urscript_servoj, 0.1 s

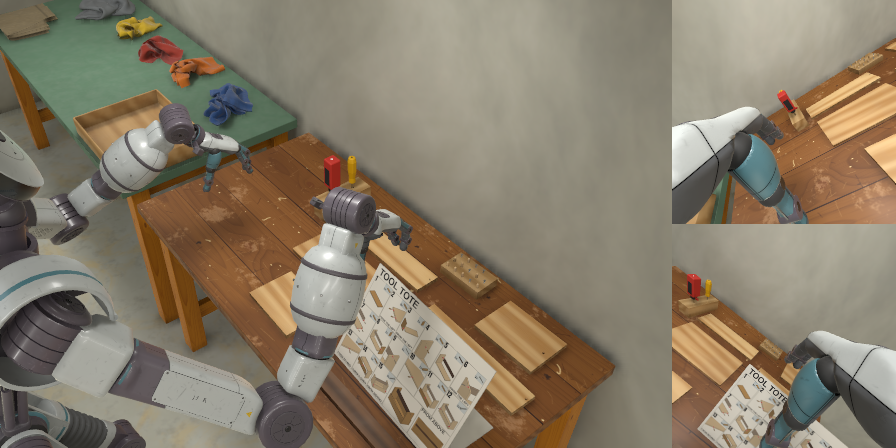R joints 54 29 -7 109 34 -106 13, 722 -308 409, 0 0 -100, 100 9 0, 119, tips 21 -14 152, 30 130 154, 6 130 155. L joints 43 36 -13 113 33 -95 23, 693 308 300, 0 0 -100, -100 0 0, 119, tips 21 13 152, 30 -130 154, 6 -130 154. Torso joints 540. Base. Camera -67 -1123 1500, 48 58 -66, 77 -64 -1
servoj([0.9507, 0.5102, -0.1304, 1.8980, 0.5899, -1.8478, 0.2233]) # right
rq_move(0) # right
set_thumb([0.021, -0.014, 0.152]) # right
set_index([0.030, 0.130, 0.154]) # right
set_middle([0.006, 0.130, 0.155]) # right
servoj([0.7460, 0.6300, -0.2217, 1.9793, 0.5731, -1.6532, 0.4101]) # left
rq_move(0) # left
set_thumb([0.021, 0.013, 0.152]) # left
set_index([0.030, -0.130, 0.154]) # left
set_middle([0.006, -0.130, 0.154]) # left
set_torso([0.540])
set_base([0.000, 0.000, 0.0000])

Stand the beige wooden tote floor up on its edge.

servoj([0.9506, 0.5105, -0.1303, 1.8966, 0.5901, -1.8472, 0.2225]) # right
servoj([0.7466, 0.6294, -0.2225, 1.9789, 0.5723, -1.6531, 0.4103]) # left
set_base([-0.005, 0.022, -0.0158])
